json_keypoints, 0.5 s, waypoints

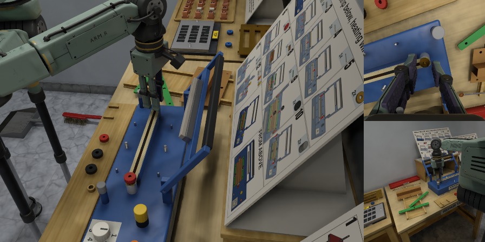R 601 -102 117, 0 0 -100, 32 95 0, 27. Base. Camera 793 -821 660, -13 76 -64, 99 14 -4
{"arm": {"points": [600.9, -102.3, 236.6, 593.5, -124.1, 116.5, 608.4, -79.9, 116.6]}, "base": [0.0, 0.0, 0.000]}

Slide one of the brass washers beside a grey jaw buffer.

{"arm": {"points": [600.3, -102.7, 233.5, 600.0, -125.8, 113.5, 600.6, -79.1, 113.5]}, "base": [0.0, -0.1, 0.000]}
